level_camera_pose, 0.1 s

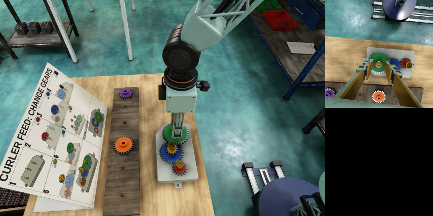R 47 626 405, 0 100 0, 1 0 -100, 45. Base. Camera 719, 0 78 62, 100 1 0
R512656351500600500501500400045 B500500500

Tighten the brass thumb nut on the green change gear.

hold
